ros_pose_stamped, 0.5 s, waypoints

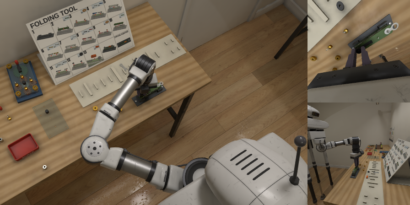R 693 -66 912, 0 0 -100, -35 -94 0, 16. Base. Camera 193 325 2143, 32 -30 -90, -52 -85 10
pose: {position: {x: 0.6934, y: -0.0663, z: 0.9117}, orientation: {x: 0.984, y: -0.178, z: -0.002, w: 0.001}}
gripper: {position: 0.0156}
base: {forward: 0.0000, left: 0.0000, turn_left: 0.000}

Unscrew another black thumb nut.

pose: {position: {x: 0.6934, y: -0.0663, z: 0.9097}, orientation: {x: 1.000, y: 0.018, z: -0.001, w: 0.001}}
gripper: {position: 0.0000}
base: {forward: 0.0001, left: -0.0002, turn_left: 0.000}
